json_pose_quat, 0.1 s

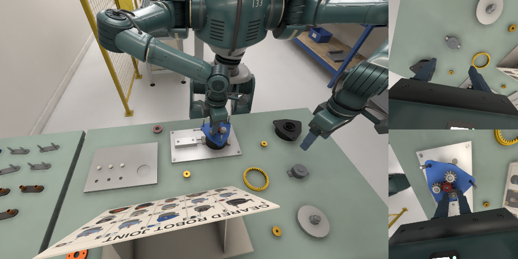R 390 -68 110, 0 0 -100, 97 23 0, 22. L 492 227 180, -1 1 -100, 50 -87 -1, 78. Base. Camera 825 -118 605, -65 -3 -76, -4 100 -1
{"right": {"position": [0.390, -0.068, 0.110], "rotation": [0.002, 0.619, 0.785, 0.001], "gripper": 0.022}, "left": {"position": [0.492, 0.227, 0.180], "rotation": [0.004, -0.966, -0.258, 0.003], "gripper": 0.078}, "base": [0.000, 0.000, 0.000]}

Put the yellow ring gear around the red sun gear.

{"right": {"position": [0.391, -0.075, 0.140]}, "left": {"position": [0.502, 0.198, 0.159], "rotation": [0.004, -0.969, -0.245, 0.003], "gripper": 0.102}}
